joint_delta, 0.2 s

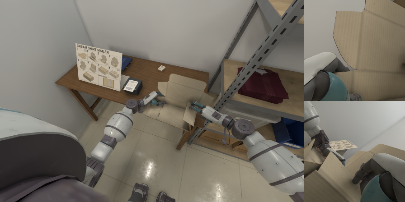R joints 21 49 -41 104 120 -24 -99, 579 -119 92, 50 45 -74, 13 80 58, 80, tips 21 8 153, 30 108 155, 6 108 154. L joints 10 13 -3 83 102 -42 -53, 640 110 20, 28 -80 -53, -82 9 -57, 0, tips 26 -54 150, 29 -75 154, 7 -65 151. Torso joints 565. Base. Camera 99 24 756, 56 20 -80, 33 -94 0

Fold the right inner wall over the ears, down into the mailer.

R604557370536345564733499t500500500i501499500m500500500 L503497500492501499493500t499479490i500519493m499504498 B500500500
